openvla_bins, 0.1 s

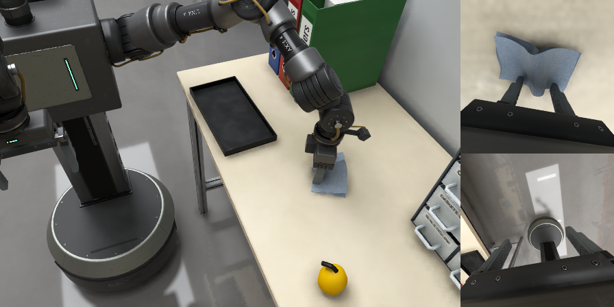R -342 35 663, 0 66 75, -94 25 -23, 110. L 227 44 965, -1 66 75, -18 74 -65, 55. Camera 769, 0 -66 -75

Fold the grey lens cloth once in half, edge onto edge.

128 128 128 128 128 128 255 128 128 128 128 129 128 126
